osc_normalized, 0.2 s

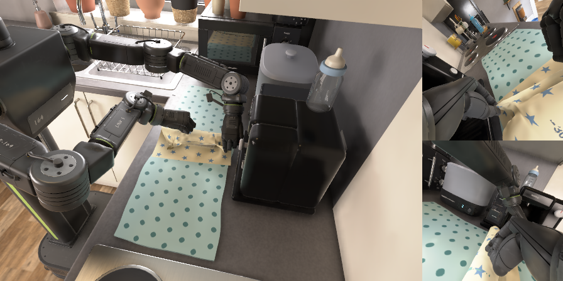R 522 103 66, 31 38 -87, 94 5 35, 0, tips 18 36 68, 15 37 103, 5 37 63, -9 33 56, -19 32 50. L 656 50 47, 0 0 -100, -13 99 0, 0, tips 12 -33 106, 14 -43 105, 5 -38 52, -9 -36 47, -18 -35 43. Camera 709 -511 615, -13 71 -69, 98 21 3

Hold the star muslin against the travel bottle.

[0.000, 0.000, 0.000, 0.000, 0.000, 0.000, 1.00, 0.000, 0.000, 0.000, 0.000, 0.000, 0.000, 0.000, 0.000, 0.000, 0.000, 0.000, 0.000, 0.000, 0.000, 0.000, 0.002, -0.001, 0.000, 0.000, 0.000, 0.000, 1.00, 0.000, 0.000, 0.000, 0.000, 0.000, 0.000, 0.000, 0.000, 0.000, 0.000, 0.000, 0.000, 0.000, 0.000, 0.000]
